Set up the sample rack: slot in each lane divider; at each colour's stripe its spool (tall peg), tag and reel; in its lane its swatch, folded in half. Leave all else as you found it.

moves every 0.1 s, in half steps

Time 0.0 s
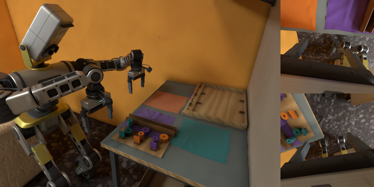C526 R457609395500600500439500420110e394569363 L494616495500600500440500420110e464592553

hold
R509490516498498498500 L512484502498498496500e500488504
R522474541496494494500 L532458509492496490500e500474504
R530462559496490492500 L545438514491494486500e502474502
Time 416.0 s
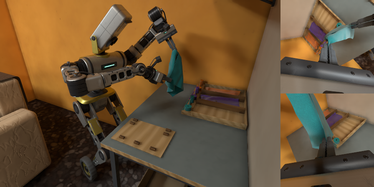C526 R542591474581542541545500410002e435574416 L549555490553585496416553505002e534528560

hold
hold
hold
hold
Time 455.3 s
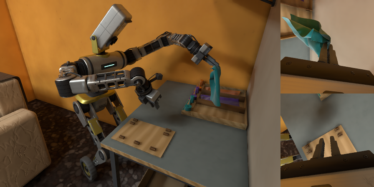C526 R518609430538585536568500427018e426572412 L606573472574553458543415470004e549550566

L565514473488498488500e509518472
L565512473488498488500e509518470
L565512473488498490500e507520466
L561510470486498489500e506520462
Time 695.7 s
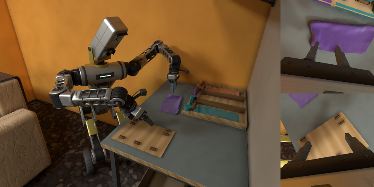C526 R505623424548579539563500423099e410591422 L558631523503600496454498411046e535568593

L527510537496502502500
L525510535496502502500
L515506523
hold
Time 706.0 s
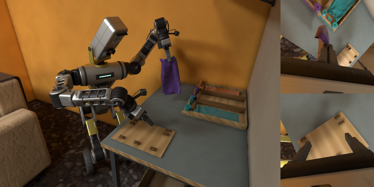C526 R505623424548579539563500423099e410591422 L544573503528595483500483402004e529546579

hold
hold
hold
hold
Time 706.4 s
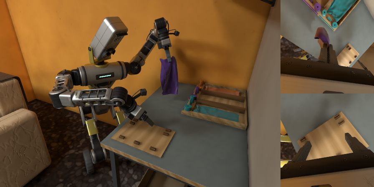C526 R505623424548579539563500423099e410591422 L544573503528595483500483401004e529546579

hold
hold
hold
hold
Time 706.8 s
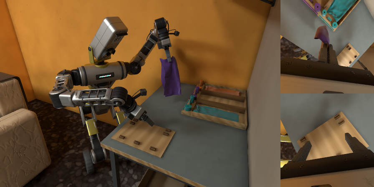C526 R505623424548579539563500423099e410591422 L544573502528595483500483401004e529546579

hold
hold
hold
hold
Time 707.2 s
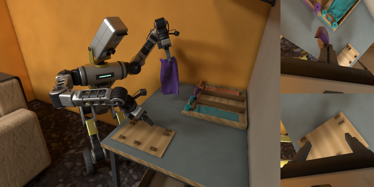C526 R505623424548579539563500423099e410591422 L544573502528595483500483401004e529546579

hold
hold
hold
hold
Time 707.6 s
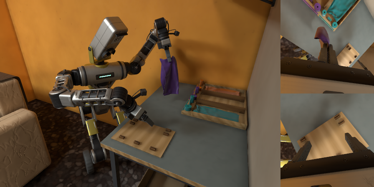C526 R505623424548579539563500423099e410591422 L544573502528595483500483401004e529546579

hold
hold
hold
hold
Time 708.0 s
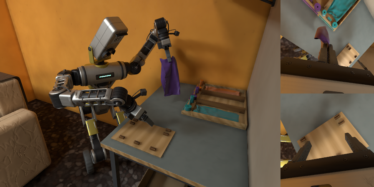C526 R505623424548579539563500423099e410591422 L544573502528595483500483401004e529546579

hold
hold
hold
hold
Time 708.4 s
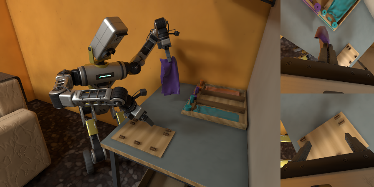C526 R505623424548579539563500423099e410591422 L544573502528595483500483401004e529546579

hold
hold
hold
hold
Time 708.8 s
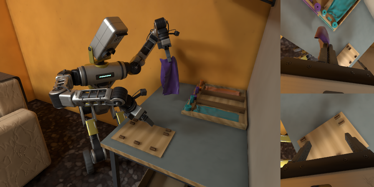C526 R505623424548579539563500423099e410591422 L544573502528595483500483401004e529546579

hold
hold
hold
hold
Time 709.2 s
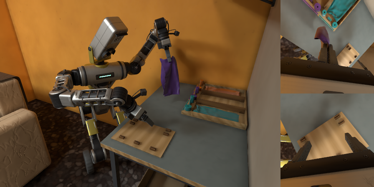C526 R505623424548579539563500423099e410591422 L544573502528595483500483401004e529546579

hold
hold
hold
hold
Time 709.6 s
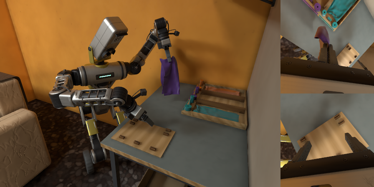C526 R505623424548579539563500423099e410591422 L544573502528595483500483401004e529546579

hold
hold
hold
hold
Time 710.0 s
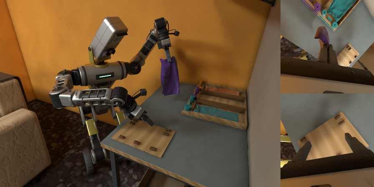C526 R505623424548579539563500423099e410591422 L544573502528595483500483401004e529546579

hold
hold
hold
L518490501496490498500
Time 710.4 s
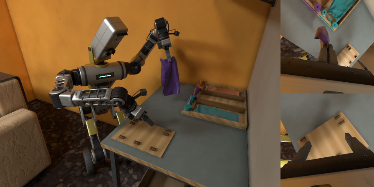C526 R505623424548579539563500423099e410591422 L544573502528595483500483401004e529546579

L534478503490480498500
L542474506488476498500
L542474504486476497500
L544474502486476497500
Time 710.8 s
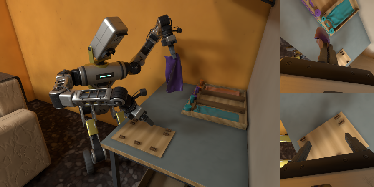C526 R505623424548579539563500423099e410591422 L552568503533593480515475404004e529546580

L544474502488476498500
L542476502488476498500
L542476502488476498500
L542482502488476498500
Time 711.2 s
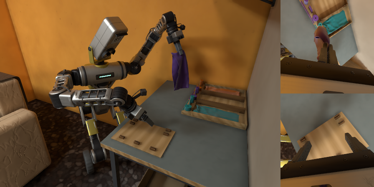C526 R505623424548579539563500423099e410591422 L562563504538590478531466411004e528545579

L544490500488476498500
L548494498488476498500
L550496498490476498500
L548496500490476498500
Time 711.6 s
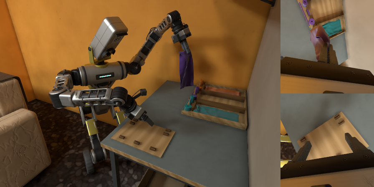C526 R505623424548579539563500423099e410591422 L572561504543588478546458421004e528544577

L548496502488476498500
L548496500488478498500
L550498500490476498500
L548498500490476498500e517506487
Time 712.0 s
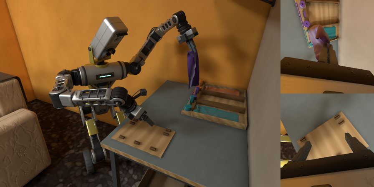C526 R505623424548579539563500423099e410591422 L582560504548585479558452434004e530543575

L546498500488476498500e525512487
L546498500488476498500e520510489
L548498502488476496500e511502486
L552500498490478496500
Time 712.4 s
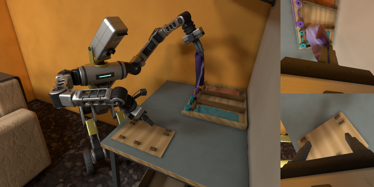C526 R505623424548579539563500423099e410591422 L593560504553583481567446450004e534545572

L556504492490480494500
L560504490490482492500
L560504492490482492500
L560504494488480492500
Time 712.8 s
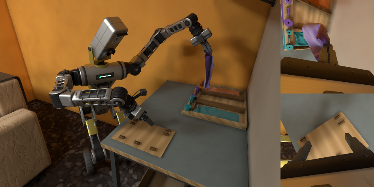C526 R505623424548579539563500423099e410591422 L605561503559579484571439464004e536545567

L560506494488480492500
L560506494490480492500
L560506490490480494500
L560504490488482492500
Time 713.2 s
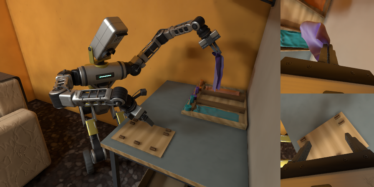C526 R505623424548579539563500423099e410591422 L618562501565575487572433480004e539545561

L558506492490482492500
L554514492494488492500
L549524486496494490500
L549528486498498490500
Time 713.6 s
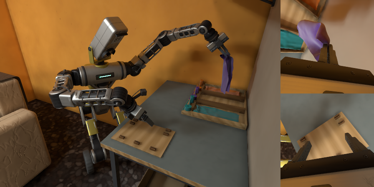C526 R505623424548579539563500423099e410591422 L630565499571570490569428490004e543547554

L551528486498498490500
L551524486498498490500
L549524486498498490500
L547524486498498490500
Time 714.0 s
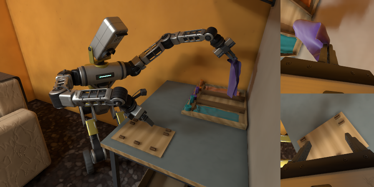C526 R505623424548579539563500423099e410591422 L641571496576564490564424492004e547551548

L543524488498498490500
L526514493
hold
L500498500
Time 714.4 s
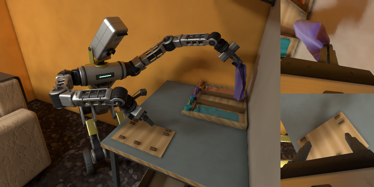C526 R505623424548579539563500423099e410591422 L647574494579561491561421493004e549553544

hold
hold
hold
hold
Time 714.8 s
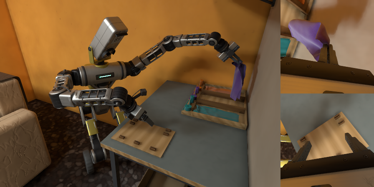C526 R505623424548579539563500423099e410591422 L647574495579561491561421493004e549553545

hold
hold
hold
hold
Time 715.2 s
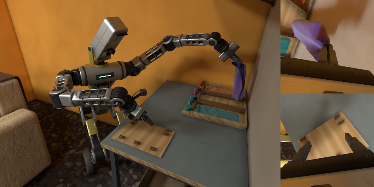C526 R505623424548579539563500423099e410591422 L647574495579561491561421493004e549553545

hold
hold
hold
hold
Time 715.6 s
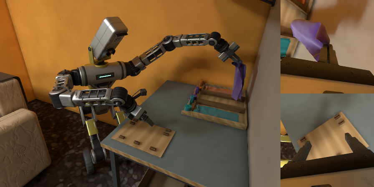C526 R505623424548579539563500423099e410591422 L647574495579561491561421493004e549553545

hold
hold
hold
hold
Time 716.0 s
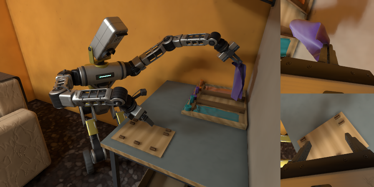C526 R505623424548579539563500423099e410591422 L647574495579561491561421493004e549553545

hold
hold
hold
hold
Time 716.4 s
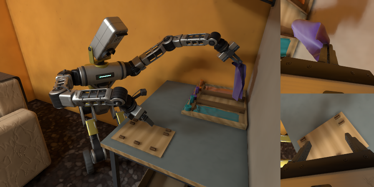C526 R505623424548579539563500423099e410591422 L647574495579561491561421493004e549553545

hold
hold
hold
hold
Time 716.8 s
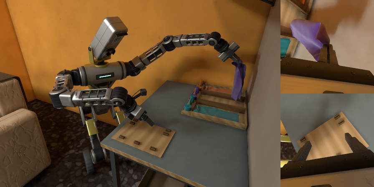C526 R505623424548579539563500423099e410591422 L647574495579561491561421493004e549553545

hold
hold
hold
hold
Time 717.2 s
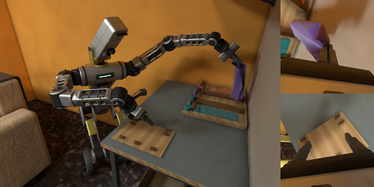C526 R505623424548579539563500423099e410591422 L647574495579561491561421493004e549553545

hold
hold
hold
hold
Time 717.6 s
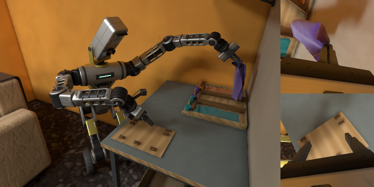C526 R505623424548579539563500423099e410591422 L647574495579561491561421493004e549553545

hold
hold
L512506498500500498500
L524512499498502496500
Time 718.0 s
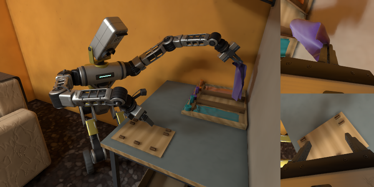C526 R505623424548579539563500423099e410591422 L649575494579560490560420493004e549554544

L530516501498502496500
L528516503500502496500
L528516499500502494500
L528518499
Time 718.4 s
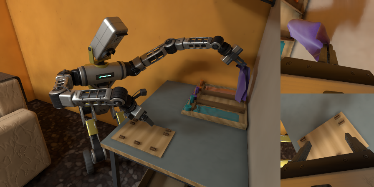C526 R505623424548579539563500423099e410591422 L655578494581557489557418492004e551557542

L520520497498500496500
L514524495498500496500
L510526494500500496500
L510528496500500496500
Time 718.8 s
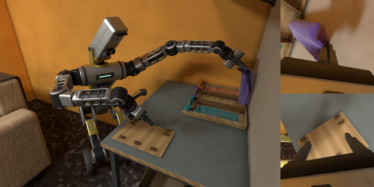C526 R505623424548579539563500423099e410591422 L658584494583555489555417492004e553560540

L508526496
L508528496500500498500
L504534498
L498544502
